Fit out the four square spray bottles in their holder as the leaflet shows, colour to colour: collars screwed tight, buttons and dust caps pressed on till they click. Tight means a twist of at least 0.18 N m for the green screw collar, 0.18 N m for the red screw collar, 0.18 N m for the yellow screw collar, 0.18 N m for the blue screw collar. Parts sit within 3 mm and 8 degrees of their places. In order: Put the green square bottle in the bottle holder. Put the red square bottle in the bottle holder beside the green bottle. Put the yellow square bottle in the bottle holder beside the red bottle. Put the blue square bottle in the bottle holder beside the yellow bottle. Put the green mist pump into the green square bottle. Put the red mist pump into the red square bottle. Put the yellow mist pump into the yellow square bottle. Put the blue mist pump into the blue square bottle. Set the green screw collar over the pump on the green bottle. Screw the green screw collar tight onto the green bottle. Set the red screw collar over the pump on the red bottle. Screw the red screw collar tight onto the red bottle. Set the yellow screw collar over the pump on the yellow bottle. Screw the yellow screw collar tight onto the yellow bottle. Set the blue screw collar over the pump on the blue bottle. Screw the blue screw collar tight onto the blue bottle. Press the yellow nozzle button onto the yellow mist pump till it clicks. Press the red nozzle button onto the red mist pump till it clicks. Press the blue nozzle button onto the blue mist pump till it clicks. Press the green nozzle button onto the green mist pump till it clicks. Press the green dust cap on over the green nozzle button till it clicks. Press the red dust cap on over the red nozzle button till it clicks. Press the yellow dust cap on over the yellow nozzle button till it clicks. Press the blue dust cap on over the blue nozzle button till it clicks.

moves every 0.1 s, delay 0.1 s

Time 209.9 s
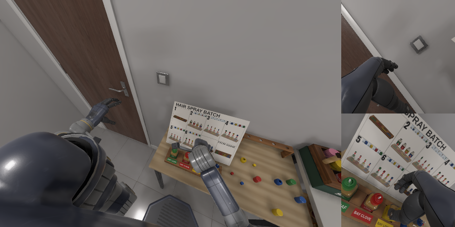C548 R539645308499600500538500593046t515516624i524577625m506577626r490541565l479539559e566633228 L433609347526571566474571434096t515512623i521394624m504394625r487393622l472396602e458634257

R551493487500489499500r500499501
R551496489500489499500
R550499489500489499500
R550501490500489499500
R551503492500489499500
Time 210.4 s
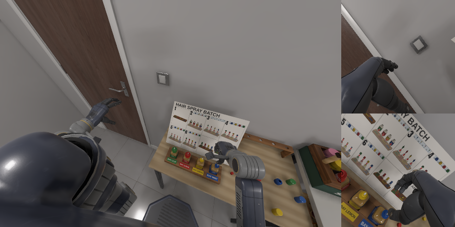C548 R567642303500600500518500598046t515516624i524577625m506577626r490540566l479539559e559634214 L433609347526571566474571434096t515512623i521394624m504394625r487393622l472396602e458634258

R552506495500489500500
R551509499500489500500
R550512503500488499500
R549516507500488499500
R548519510501489500500
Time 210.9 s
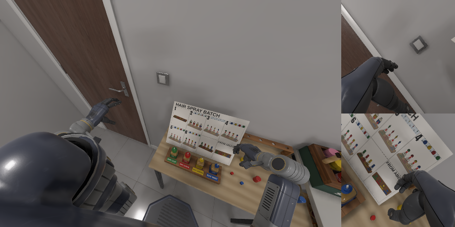C548 R595647303500600499497501600046t515516624i524577625m506577626r490540566l479539559e564634219 L433609347526571566474571434096t515512623i521394624m504394625r487393622l472396602e457634258

R543524513501490500500
R536528515500490499500
R528532513500491499500
R521533510500494499500
R512527505501497499500
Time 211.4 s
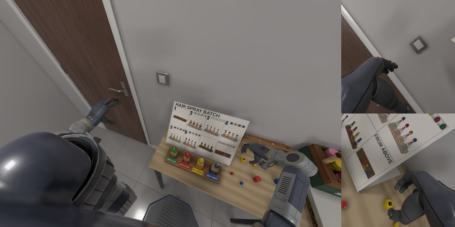C548 R615663311500600499478501598046t515516624i524577625m506577626r490540566l479539559e578631228 L432609347526571566474571434096t515512623i521394624m504394625r487393622l472396602e457634257

R503519501
R500510499
hold
hold
hold
R500506499500499500500t500503500i500499500m500498499
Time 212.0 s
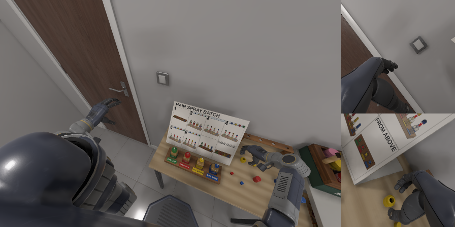C548 R617670312500600500477500597046t515516624i524577625m506577626r490540566l479539559e579631229 L432609347526571566474571434096t515512623i521394624m504394625r487393622l472396602e457634257

R500513499t500511499i500495500m500494499r500500499l500501499
R499514499t500503500i500498500m500498500r500500501l500501500
R499513499499499500500t501511498i500494499m500494499r500500498l500501499
R500509499t500496500i500501500m500501500r500500501l500500501
R500505499
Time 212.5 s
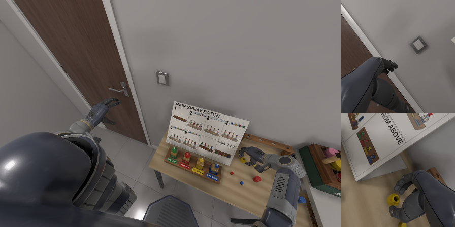C548 R617676312500600500475501597034t515524624i524573625m506573625r490540565l479540559e579631229 L432609347526571566474571434096t515512623i521394624m504394625r487393622l472396602e457634257

R500502499t499494501
hold
hold
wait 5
R500501499t500509500i500492500m500493500
R500502500t500512500i500488500m500489500
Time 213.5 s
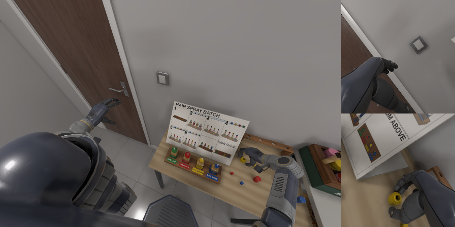C548 R617677312500600499475501597039t515520624i524574625m506574625r490540566l479539559e579631229 L432609347526571566474571434096t515512623i521394624m504394625r487393622l472396602e457634257

R500502500t500502500i500497500m500498500
Rt501504499i500499499m500499499r500500499l500500499
R500501499t501510498i499498499m500498499r500500497l500500497
Rt501515496i499494498m500494498l501500497
Rt501512497r500500497
